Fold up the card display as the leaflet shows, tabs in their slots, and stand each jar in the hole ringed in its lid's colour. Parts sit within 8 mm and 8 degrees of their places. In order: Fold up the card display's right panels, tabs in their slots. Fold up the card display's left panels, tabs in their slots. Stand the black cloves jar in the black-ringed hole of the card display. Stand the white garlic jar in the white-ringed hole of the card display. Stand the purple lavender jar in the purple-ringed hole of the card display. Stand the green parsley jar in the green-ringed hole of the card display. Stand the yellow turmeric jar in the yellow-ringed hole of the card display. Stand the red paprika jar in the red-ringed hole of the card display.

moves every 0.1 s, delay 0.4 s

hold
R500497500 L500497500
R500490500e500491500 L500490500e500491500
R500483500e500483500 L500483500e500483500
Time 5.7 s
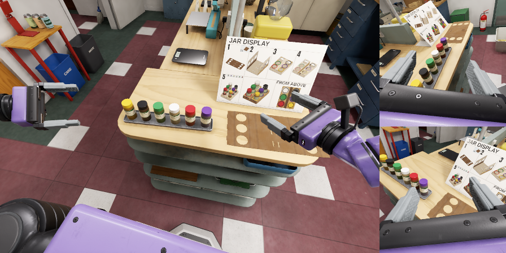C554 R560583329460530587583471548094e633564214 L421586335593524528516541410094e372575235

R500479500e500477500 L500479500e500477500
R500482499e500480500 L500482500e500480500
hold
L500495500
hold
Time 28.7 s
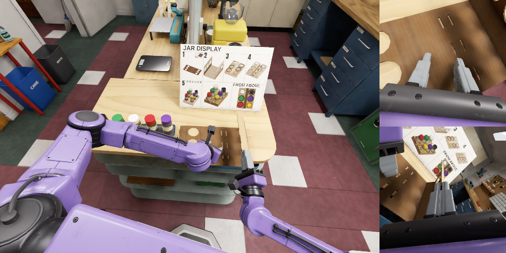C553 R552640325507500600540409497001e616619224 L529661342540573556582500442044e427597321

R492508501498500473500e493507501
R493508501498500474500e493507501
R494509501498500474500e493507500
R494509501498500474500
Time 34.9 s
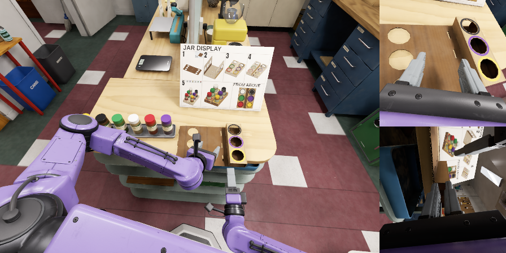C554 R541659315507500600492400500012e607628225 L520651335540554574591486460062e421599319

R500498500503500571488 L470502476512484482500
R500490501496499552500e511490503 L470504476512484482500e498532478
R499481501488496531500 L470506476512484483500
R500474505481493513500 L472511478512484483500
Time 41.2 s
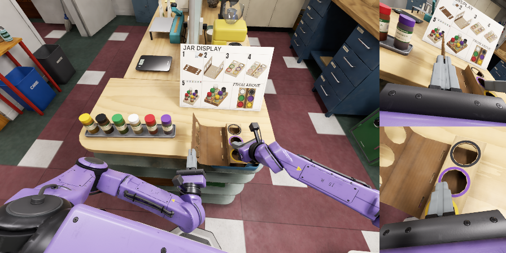C553 R547652339470573561589499545000e623596249 L504641327506500600598480495001e423627299

L515495501501500527500
L515496501501500526500
L515497500501500527500
L515498500501500527500
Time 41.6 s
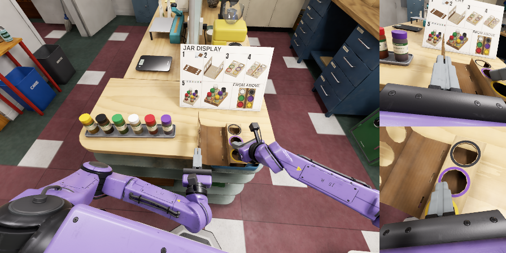C553 R547652339470573561589499545000e623596249 L509639327506500600600505494001e425629297

L515499500501500527500
L515500501501500527500
L514501501501500527500
L514501501501500527500
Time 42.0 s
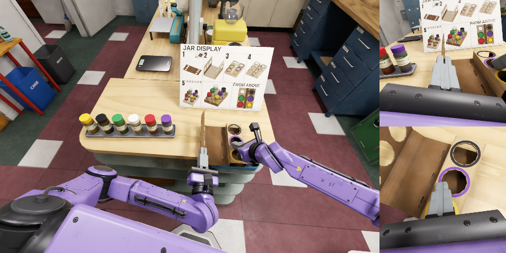C553 R547652339470573561589499545000e623596249 L513638327506500600594534495001e429632295

L514502501501500527500
L513502501501500527500
L513503501501500527500
L512504501501500527500
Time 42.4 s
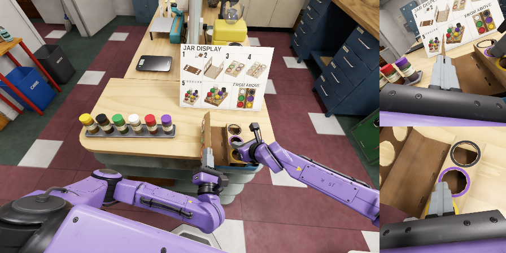C553 R547652339470573561589499545000e623596249 L518638326506500600580560495001e433634293

L512505501501500527500
L512505501501500527500
L511505501501499527500
L511505501501499526500
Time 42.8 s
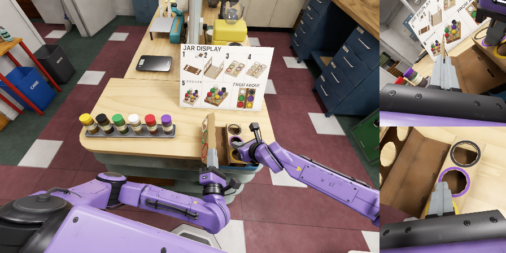C553 R547652339470573561589499545000e623596249 L522638326506500600559580497001e437635291

L510506501501499527500e508505490
L509507501501500527500e508505490
L509507501501500527500
L508507501501500527500
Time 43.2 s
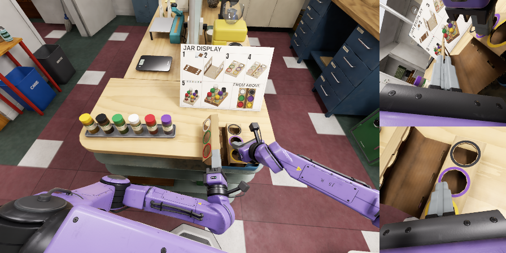C553 R547652339470573561589499545000e623596249 L526640326506500600534594498001e440636289

L509507501501500527500
L508508501501500527500
L508508501501500527500
L507509501501500527500
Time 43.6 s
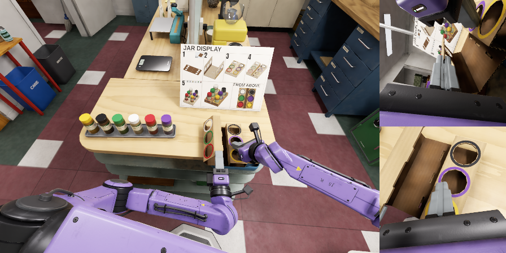C553 R547652339470573561589499545000e623596249 L529642326506500600505600500001e442638286

L507509501501500527500
L506509501501500527500
L506509501501500527500e505503491
L506509501501500527500e504503491
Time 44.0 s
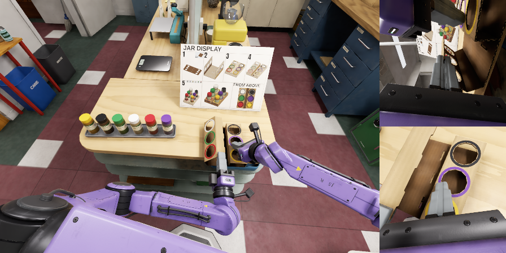C553 R547653339470573561589499545000e623596249 L531644325506500600476597501001e445639284

L505509501501500526500e504503491
L505509501501500526500
L505510501501500527500
L505510501501500527500
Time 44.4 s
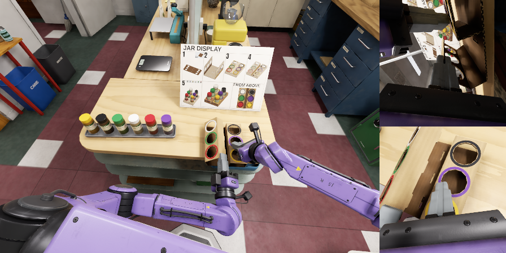C553 R547653339470573561589499545000e623596249 L533647325506500600449586503001e446639282

L504510501501500527500
L504510501501500527500
L503510501501500527500
L503510501501500527500
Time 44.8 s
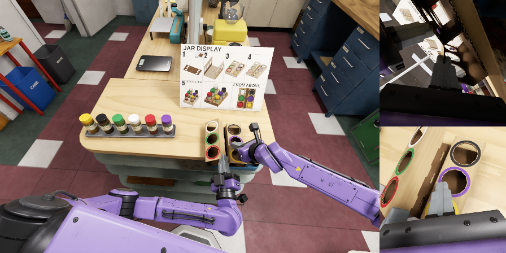C553 R547653339470573561589499545000e623596249 L534650325506500600426568504001e448640280

L503510501501500527500
L503510501501500527500e503503492
L504511501501500523500e504502493
L505512501501500516500e505502494
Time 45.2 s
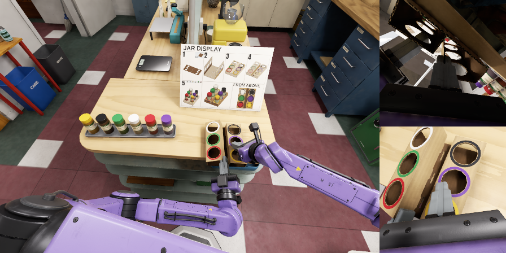C553 R547653339470573561589499545000e623596249 L535653325506500600410543505001e449641278

L505512501e506500497
L504511501e505500498
L503508502500500503500
L501505502500500505500
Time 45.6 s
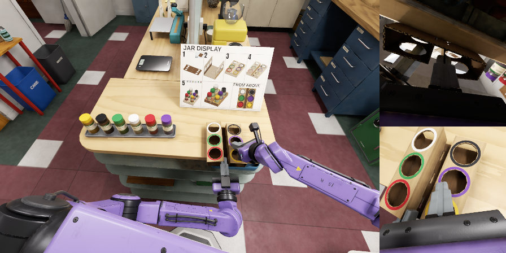C553 R547653339470573561589499545000e623596249 L535656325505500600402517505001e450641276

L499503502500500508500
L497503502501500512500
L496503502501500514500
L495503502501500514500
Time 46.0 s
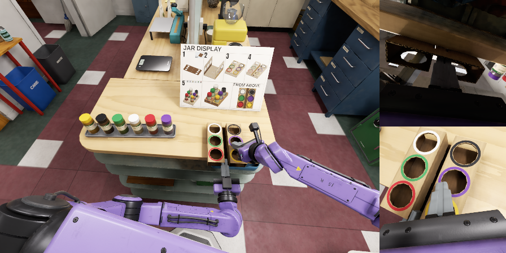C553 R547653339470573561589499545000e623596249 L536659325505500600401512505001e451641275

L495503502500500511500
L495502502500500508500
L497503502500500502500
L500505501500499496500
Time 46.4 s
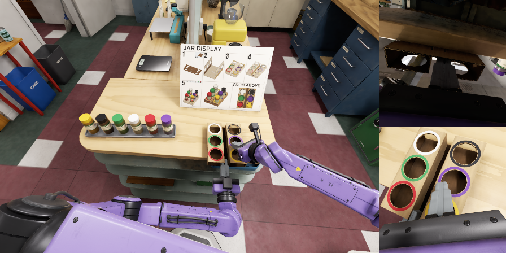C553 R547653339470573561589499545000e623596249 L536659325506500600400499506001e451641275

L501505501500499493500
hold
hold
hold
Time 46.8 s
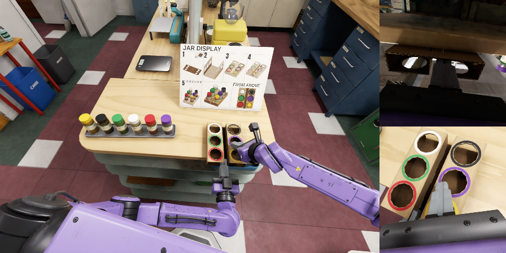C553 R547652339469573561589499545000e623596249 L535659325507500600400494507002e450642275

hold
R501505500 L502503501
R500501501 L501502502
R492500506 L493502507
R482500512 L483502513
R470500518 L471502520e471498510
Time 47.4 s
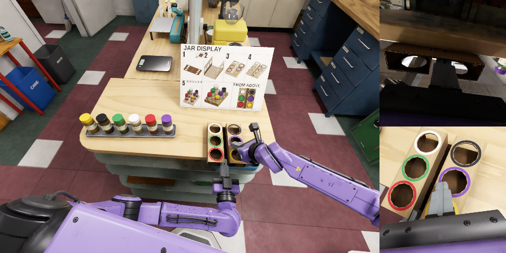C553 R547652340470573561589499545000e624596249 L536659325506499600400499506001e451641275

R462500523 L461502524e463497512
R457500525 L456502526e459495513
R457500525 L456502527e460492514
R464500522 L462502524e465492512
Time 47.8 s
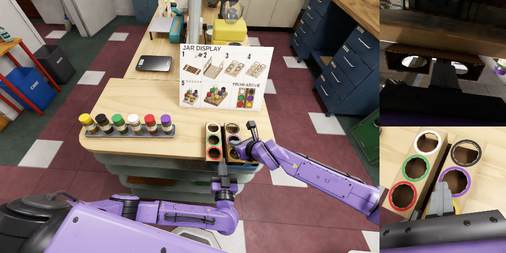C553 R543652341470574560589500545000e621596252 L532659327506499600400498506001e448641276

R472500518 L470502519
R482500511 L480502512
R491501506
R497503502
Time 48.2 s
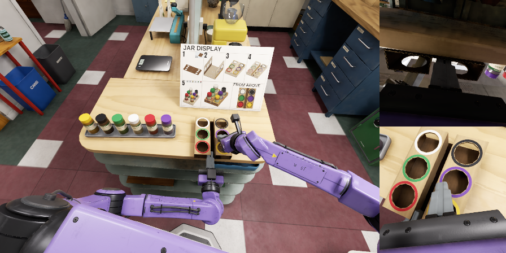C554 R531652349470574560589500545000e614599262 L521659335506500600400499506001e437640280

R500505501 L497503501499499498514
L498502501500500498511
R500505500 L498502501500500498500
L499501501500500499500
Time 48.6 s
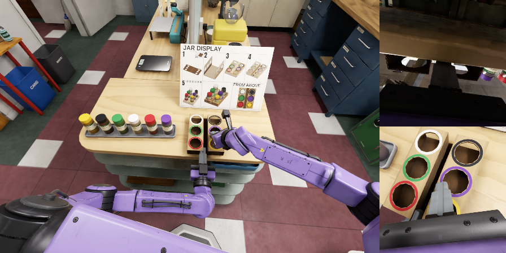C554 R525652352470574560589500545000e608600268 L515659338506500600400499506001e430638282

L500501500
L500500495
L499500488
L499499476
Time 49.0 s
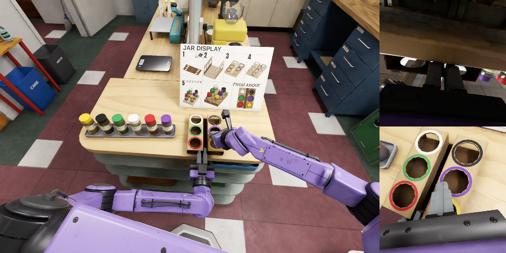C553 R525652353470574560589500545000e607601269 L514660339506500600400500506012e430638283

R500503500 L498498468500500496500
R500493500 L499498472499500477500
R503482500499500500540 L499499483498500455500e500501498
R519472496502500501540 L500500494497500438500e501498506
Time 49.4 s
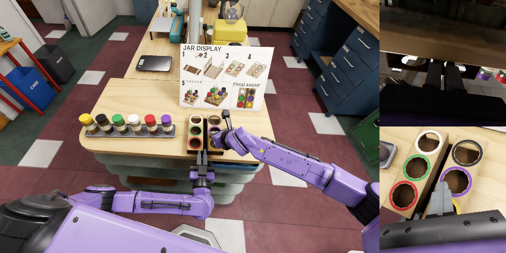C553 R525652352470574560589500545000e607601268 L514660336506500600400500506012e429638282

R538469490504501502540e531487471 L500500499497500430500e502496510
R554471485505501503520e540487457 L500500500496500427500
R560472483506501503500 L500500499496500426500
R562472483507501503500 L500500500496500425500
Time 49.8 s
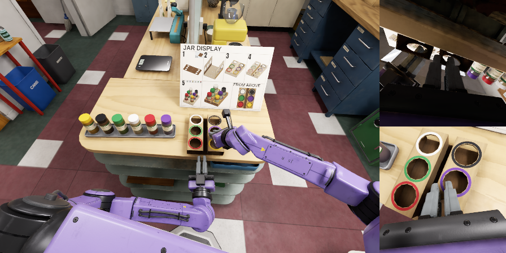C554 R526650352470574560589500545027e608600268 L514659328506500600404528506012e429639278

R561472483507501503500 L500500500496500425500
R561472483507501503500 L500500501496500425500e504495512
R560472483507501504500 L500500500496500426500
R553476485507501504500 L500500500496500426500
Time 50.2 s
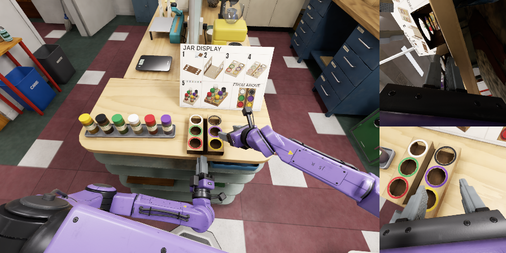C554 R541640348469570565590500544060e618595258 L513659328506500600453588503012e429638282

R542480489507501504500 L500500500496500426500
R526488494 L500500500496499425500e505495511
R513494498 L499500501496499429500
L499500500497500448500
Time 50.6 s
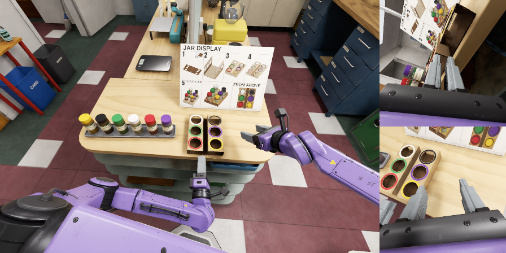C554 R561631342467563570590500543060e629588240 L513659328506500600533594498012e430636286

hold
L500500500500500488500
hold
hold
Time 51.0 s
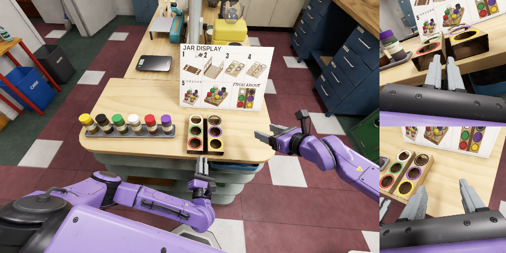C554 R569627340466559573591500542060e632583229 L513659328506500600591542495012e432634290

hold
hold
L500478500500500501540
L500456500500500500540
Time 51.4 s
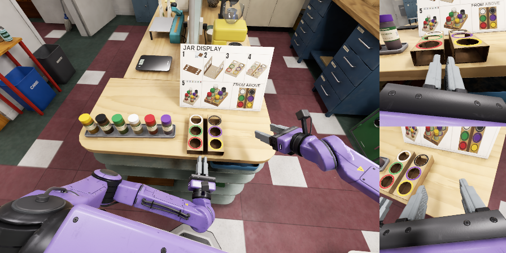C554 R570627340466559573591500542060e632583229 L513659328506500600597525494012e432634292

L499437500500500500533e487496503
L496432502499500500500e487496502
L486435508496499499500e482492505
L474443515493498497500
L459460524490497496500
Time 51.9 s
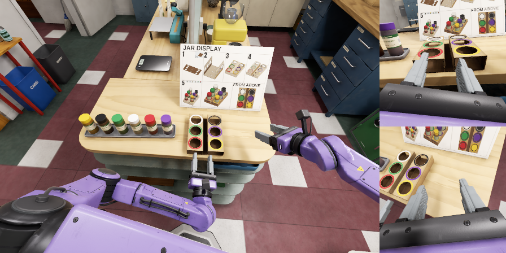C554 R570627340466559573591500542060e632583229 L514651328506500600597526494057e431633292

L448477530488497496500
L441491535488496496500e443459513
L439498536488496496500e440454508
L438501536488496495500e440450500
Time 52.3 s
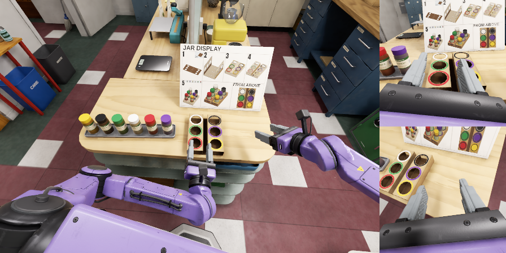C554 R569627340466559573591500542060e632583229 L509632331505506600597524494057e425631294

L438502535487496495500e440447494
L437502535487497495500e443444486
L436503533487497495500e446441479
L434503529487497495500e451439472
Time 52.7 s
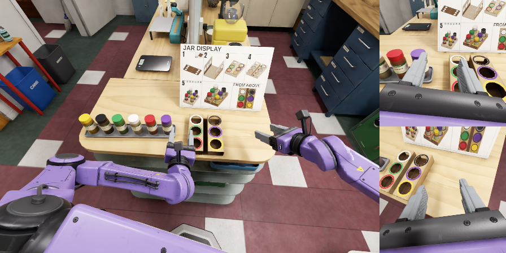C554 R570627340466559573591500542060e632583229 L488629343502520598598518495057e404615299

L433503524486496495500e455438466
L431503518486496495500
L430503513487497496500
L429503509487497496500
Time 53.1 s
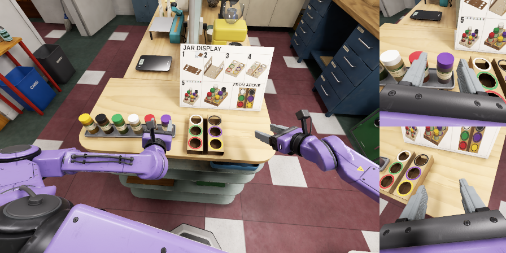C554 R570627340466559573591500542060e632583229 L471629353500532595599513495057e390601296

L428502507487497496500
L428502506487497495500
L428502505487497495500
L429502505488497495500e499456460
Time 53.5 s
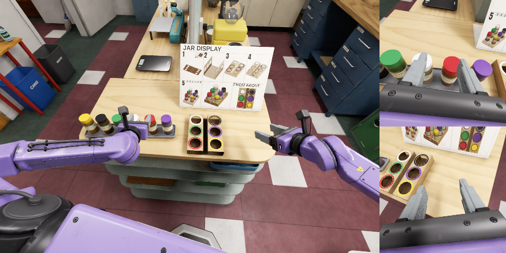C554 R570627340466559573591500542060e632583229 L449631360499546589600508498057e376581284

L431501506490497496500e503463469
L440500506493498497500
L452500505
L470499503
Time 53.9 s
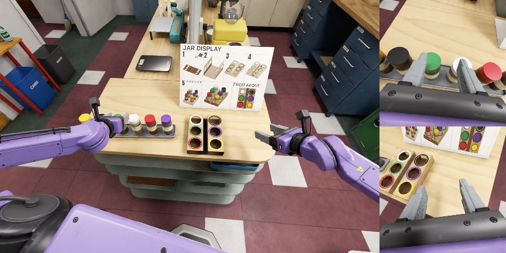C554 R570627340466559573591500542060e632583229 L426632362498558582600503500057e371563269

hold
hold
hold
hold
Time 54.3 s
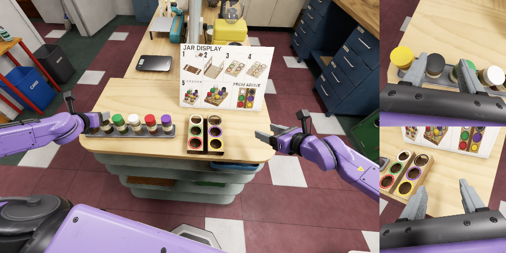C554 R570627340466559573591500542060e632583229 L408632364499564577600499502057e372552260

L500516505
L501531509
L501537511
L501532509
R500500500 L501520505
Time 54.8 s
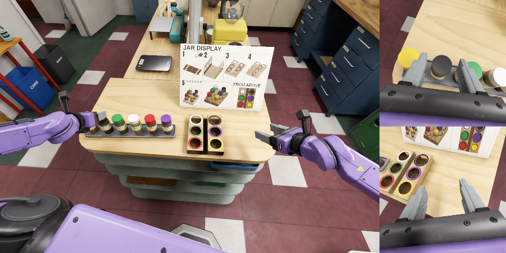C554 R570627340466559573591500542060e632583229 L405631364499564577600500502057e372551259

L501510502
hold
hold
hold
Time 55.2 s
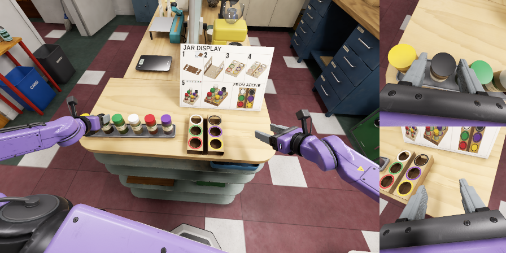C554 R570627340466559573591500542060e632583228 L405641367499564577600500502057e371559264

L500500500500500500460
L500500500500500500460
L500500500500500500460
L500500500500500500490
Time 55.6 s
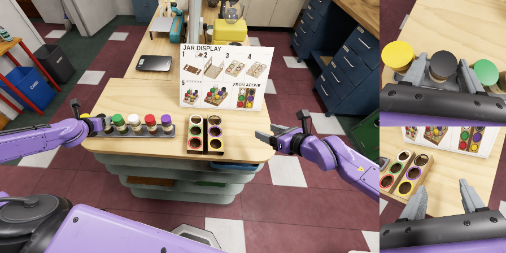C554 R570627340466559573591500542060e632583229 L405643368499564577600500502057e371561266

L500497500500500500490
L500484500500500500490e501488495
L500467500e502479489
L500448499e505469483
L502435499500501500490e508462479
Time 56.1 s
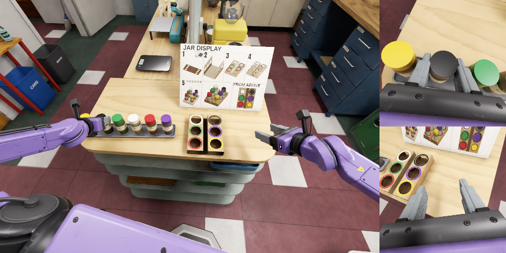C554 R570627340466559573591500542060e632583229 L405644368499564577600500502045e371561266

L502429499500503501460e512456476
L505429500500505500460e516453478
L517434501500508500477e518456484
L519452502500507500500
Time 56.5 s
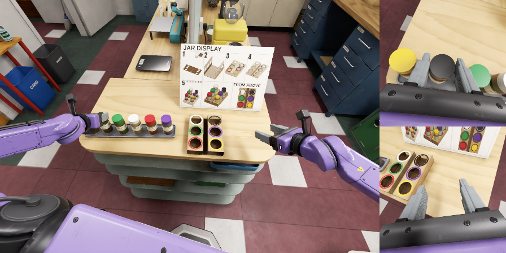C554 R570627340466559573591500542060e632583228 L405636368498564577600500502047e372556263

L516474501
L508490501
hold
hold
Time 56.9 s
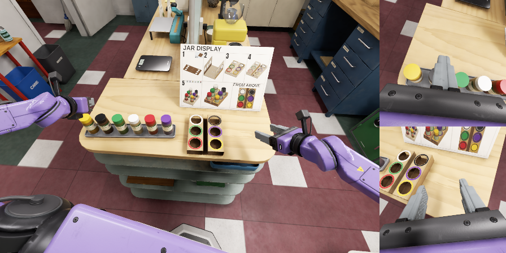C554 R570627340466559573591500542060e632583229 L406614368501564577600500498000e376542256

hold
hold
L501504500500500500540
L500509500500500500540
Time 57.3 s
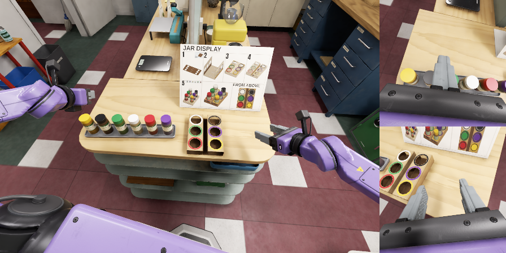C554 R570628340466559573591500542060e632583229 L411607368504564577600500494000e378538255

L499513500499497500539
L498514500499494500500
L498515500498488499500
L497515500498482498500
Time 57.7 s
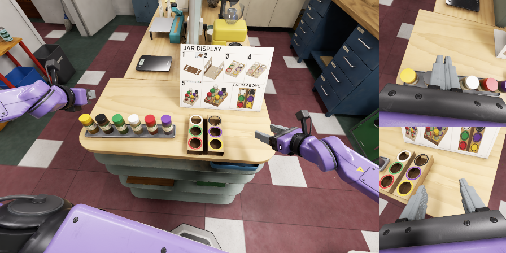C554 R570628340466559573591500542060e632583229 L411607368504564577600500494018e378538255

L497515499497478498500e490527517
L496515499497476498500e490532520
L496515498497475498500e491535522
L496515498497475498500e493536524
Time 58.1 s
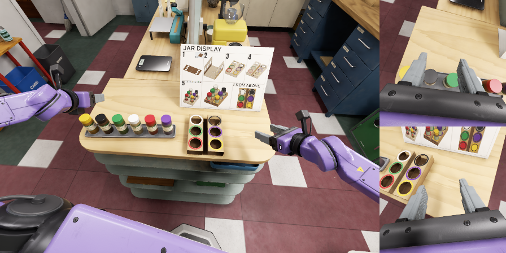C554 R570627340466559573591500542060e632583229 L410612368500565576600500500057e376542257

L496515498496475498500e496537527
L496515498496475498500e499536529
L496515498496475499500e501537530
L497515497496475499500e502537529
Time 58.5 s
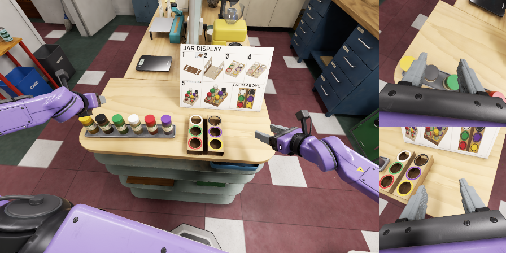C554 R570628340466559573591500542060e632583229 L409617368484568572597498524057e373551263

L497515497496475498500
L498515497496475498500
L498515497497475498500
L498516496496476499500
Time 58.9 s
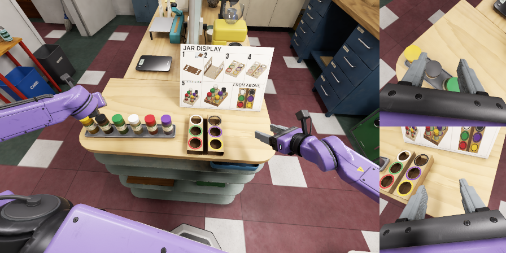C554 R570627340466559573591500542060e632583229 L407621367467571562587497550057e372562272

L498516496497476499500
L499515496497478499500
L500513497498484499500
L500510498
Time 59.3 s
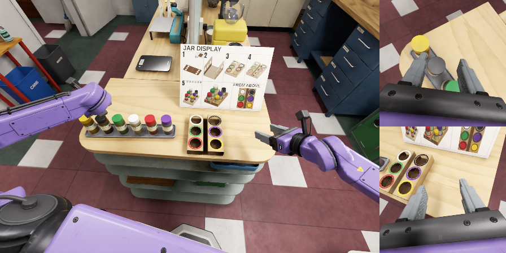C554 R570627340466559573591500542060e632583229 L407626366453574548570498571057e374572281

hold
hold
hold
hold
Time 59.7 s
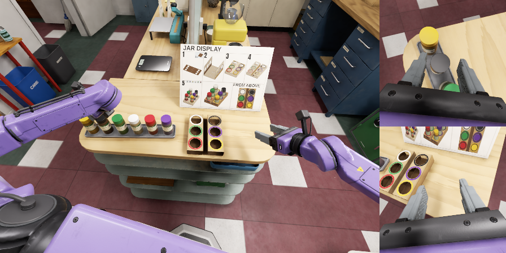C554 R570627340466559573591500542060e632583228 L406631365444576533551500586057e378580288

hold
L500500499
L500500497
L499500496
